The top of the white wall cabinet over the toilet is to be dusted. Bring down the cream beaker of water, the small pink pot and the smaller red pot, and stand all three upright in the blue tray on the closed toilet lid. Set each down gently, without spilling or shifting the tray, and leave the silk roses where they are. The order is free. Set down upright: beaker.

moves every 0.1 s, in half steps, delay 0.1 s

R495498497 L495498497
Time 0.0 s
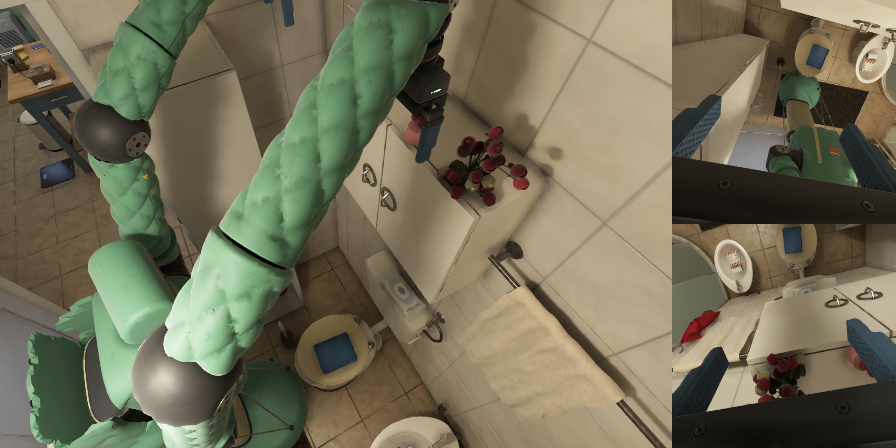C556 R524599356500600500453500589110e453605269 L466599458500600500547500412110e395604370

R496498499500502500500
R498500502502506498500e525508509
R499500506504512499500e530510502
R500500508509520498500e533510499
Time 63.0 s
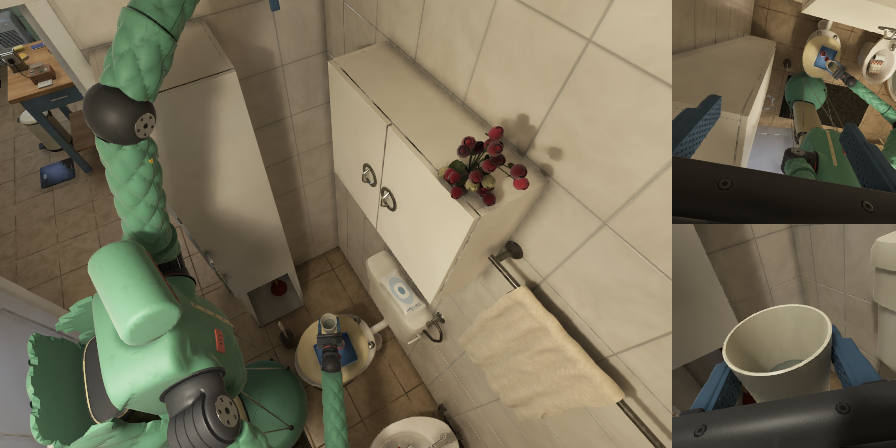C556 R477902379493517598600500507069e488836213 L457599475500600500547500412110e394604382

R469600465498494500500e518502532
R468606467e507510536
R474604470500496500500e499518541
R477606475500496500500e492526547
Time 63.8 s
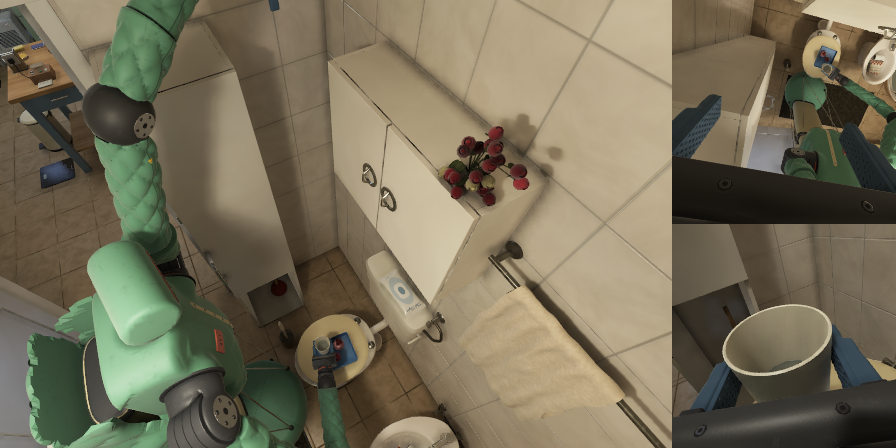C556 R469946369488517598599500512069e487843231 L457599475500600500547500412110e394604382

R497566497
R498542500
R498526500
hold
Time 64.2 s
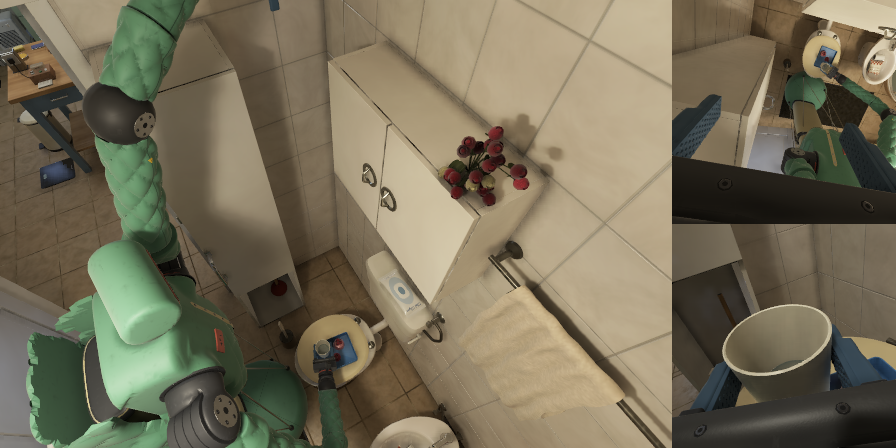C556 R468957369488518598599500512069e484847238 L457599475500600500547500412110e394604382

R500502500
hold
hold
R498498500
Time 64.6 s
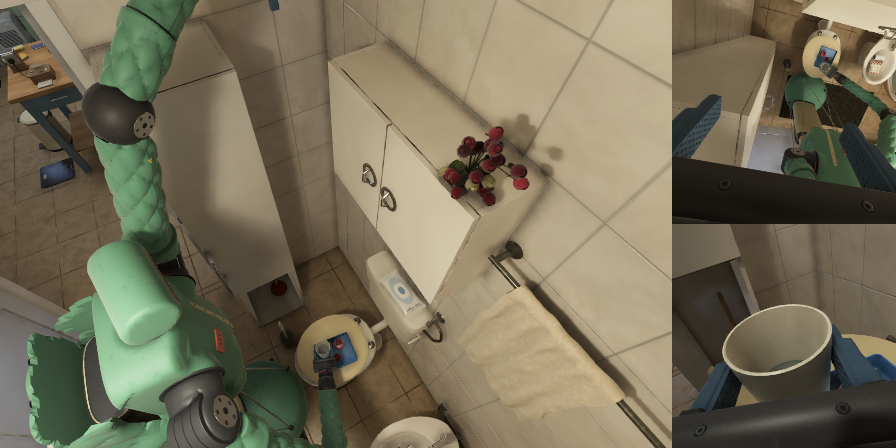C556 R468957369488518598599500512069e484848239 L457599475500600500547500412110e394604382

hold
R498498502
R499500504
hold
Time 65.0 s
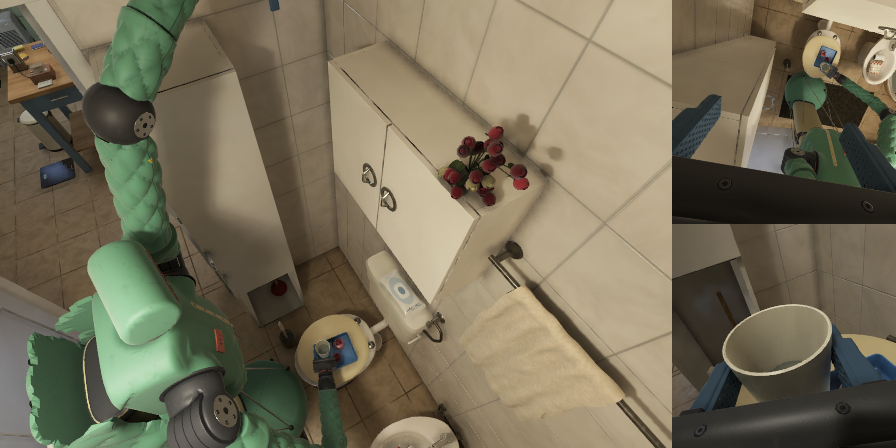C556 R468958369488518598599500512069e483848239 L457599475500600500547500412110e394604382

hold
hold
R498506502
R498516502
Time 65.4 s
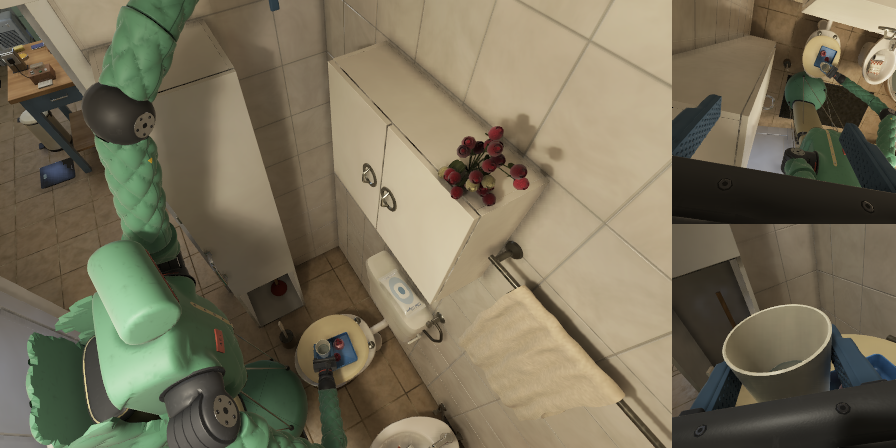C556 R468958369488518598599500512069e483848240 L457599475500600500547500412110e394604382

R498536502
R500552500
R498562500
R498560500e478522573
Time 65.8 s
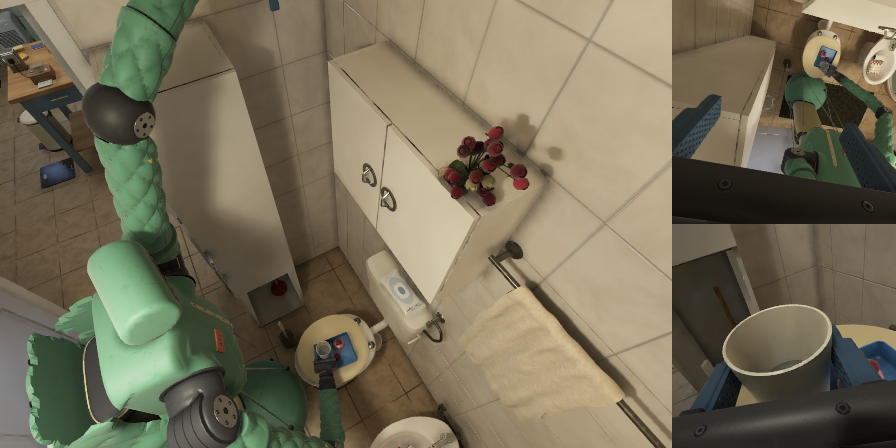C556 R468968369488517598599500512069e479852249 L457599475500600500547500412110e394604382

R498548500
R502532500
R500524500
R498518500500500500500
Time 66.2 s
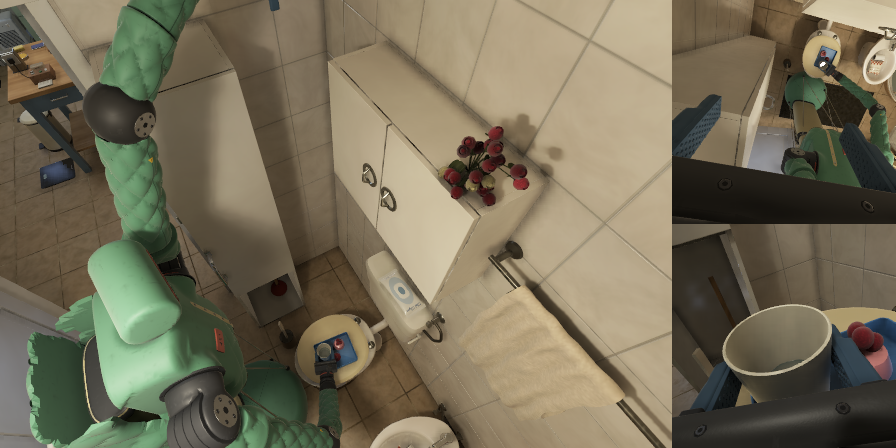C556 R468976370488518598599500512069e476854257 L457599475500600500547500411110e394604382

R498512500
R498510500
hold
R498502498
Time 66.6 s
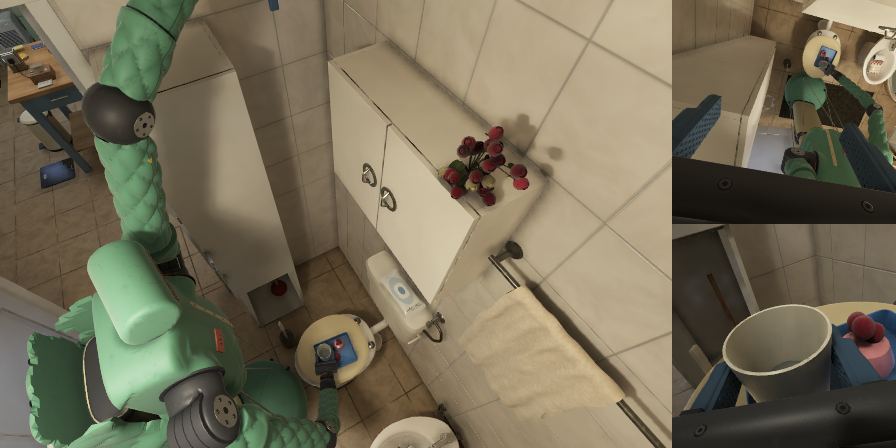C556 R468979370488517598599500512069e473856261 L456599475500600500547500412110e394604382

hold
hold
R498498498
R498496498500500500519
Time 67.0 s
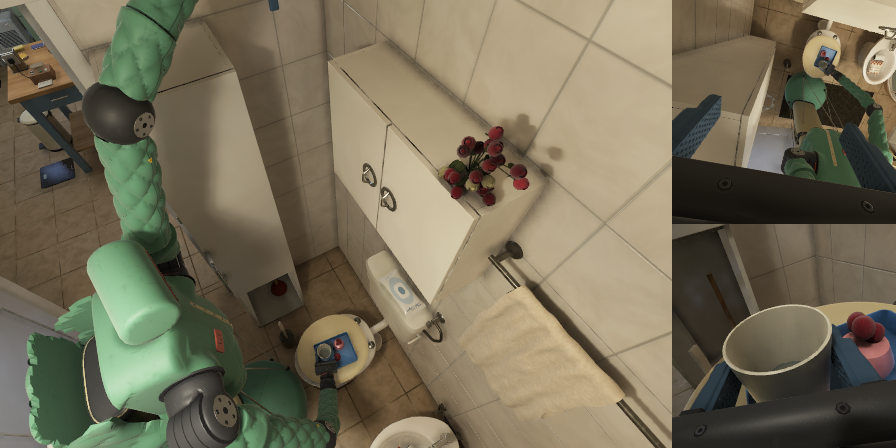C556 R468979370488517598599500512069e473856261 L457599475500600500547500412110e395604382

hold
R498496500
hold
R498496500
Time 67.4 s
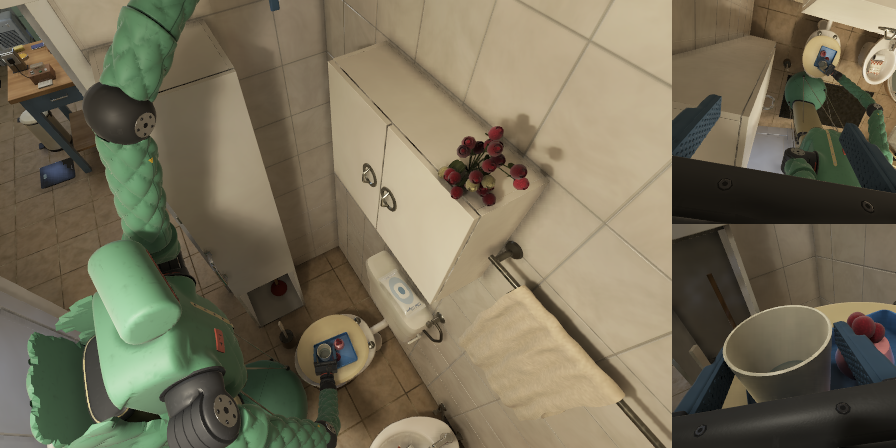C556 R468979370488517598599500512088e473856261 L457599475500600500547500412110e394604382

R499490496
R500482492
R501468486
R502452482500500500504
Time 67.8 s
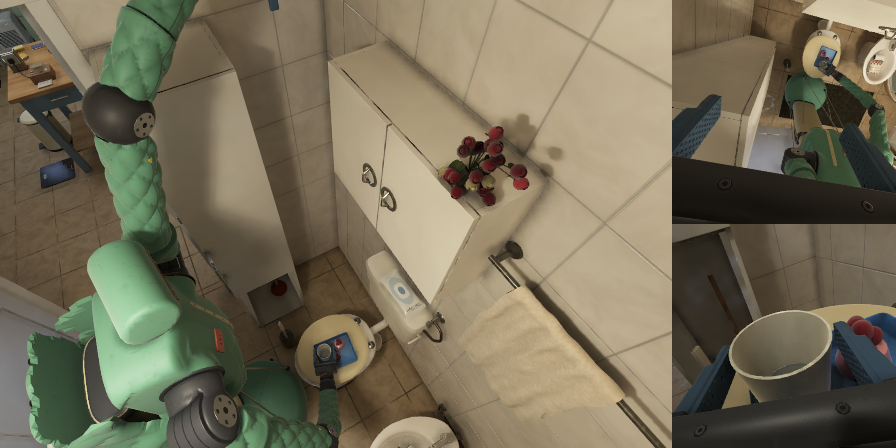C556 R468975368488517598599500512088e476854256 L457599475500600500547500412110e394604382

R504434474
R504424472500498500508
R504412472
R502404474502500500508
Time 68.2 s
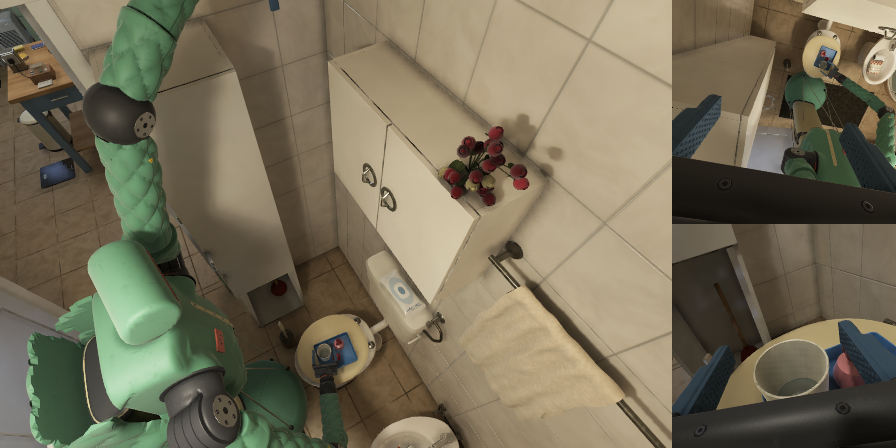C556 R469960363488518598599500513096e486846239 L457599475500600500547500412110e394604382

R501404476
R500410480502498500504
R501422484
R501436488
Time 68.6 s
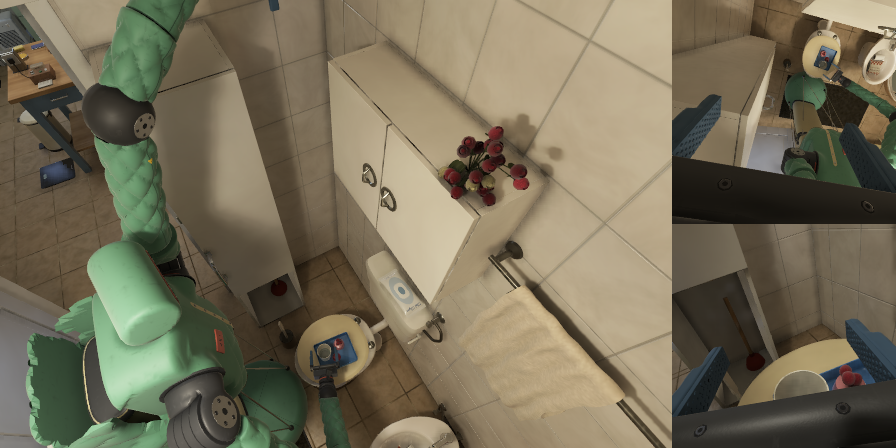C556 R470944359487518598599500513108e492839227 L457598475500600500547500412110e394604382

R498458491
R499474496
R498486498
hold
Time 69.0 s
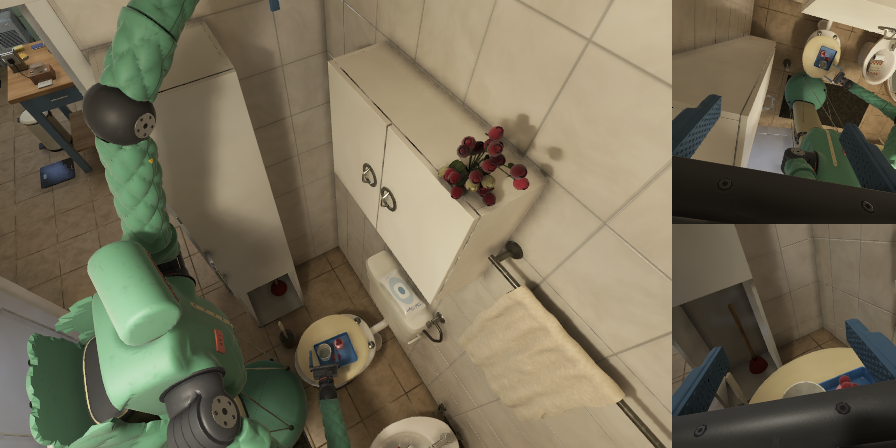C556 R470936357487517598599500513108e495834220 L457599475500600500547500411110e395604382

hold
hold
hold
hold
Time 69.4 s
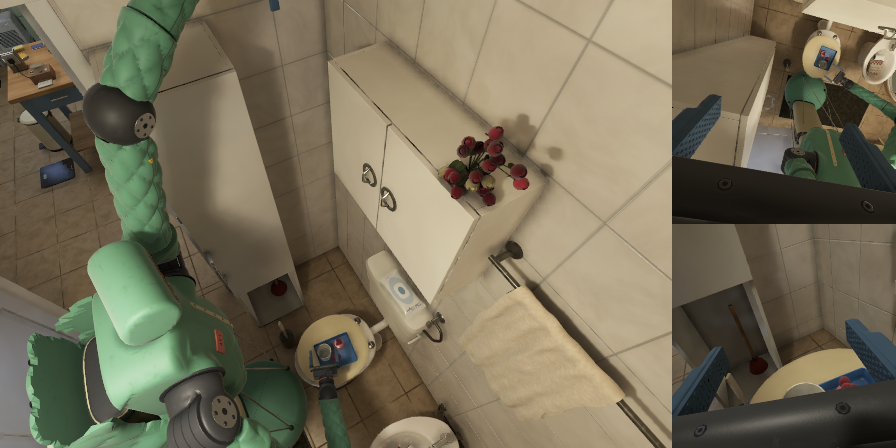C556 R470936357487517598599500513108e495834220 L457599475500600500547500411110e394604382

hold
hold
hold
hold
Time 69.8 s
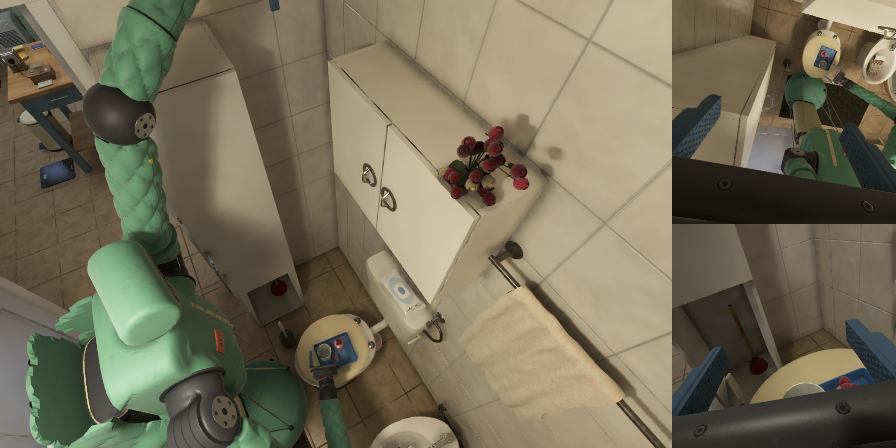C556 R470936357487517598599500513108e495834220 L457599475500600500547500411110e394604382

hold
hold
hold
hold
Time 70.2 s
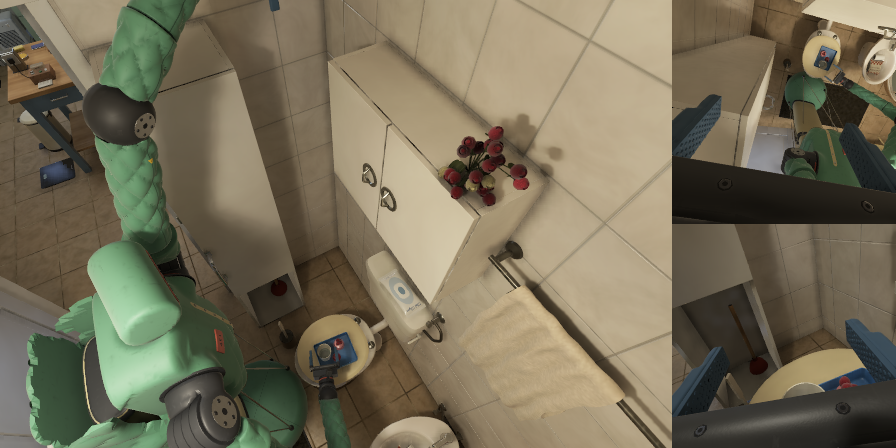C556 R470936357487517598599500513108e495834220 L457599475500600500547500411110e394604382

hold
hold
hold
hold
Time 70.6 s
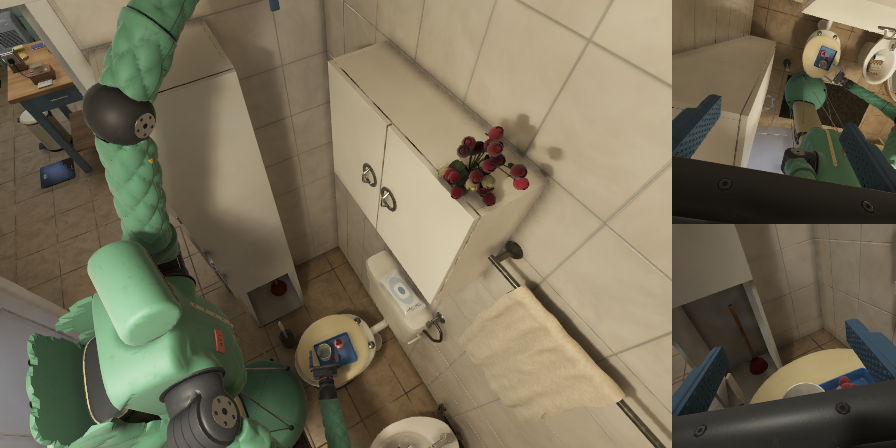C556 R470936357487517598599500513108e495834220 L457599475500600500547500411110e394604382

done
